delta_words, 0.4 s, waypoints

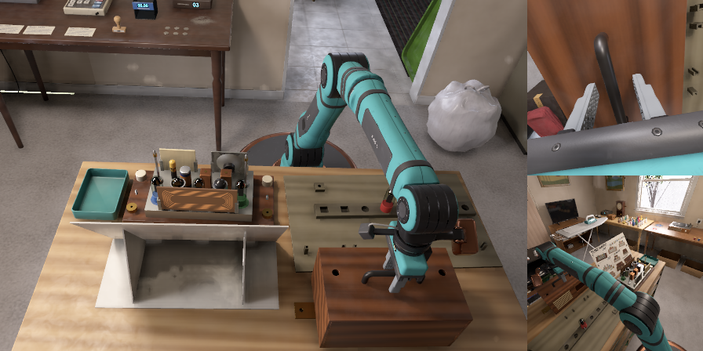R 315 801 489, 0 100 0, -3 0 100, 44. Camera 954, 4 72 69, 100 -5 0

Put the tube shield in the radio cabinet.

R left 5 up 36 away 5 cw 1
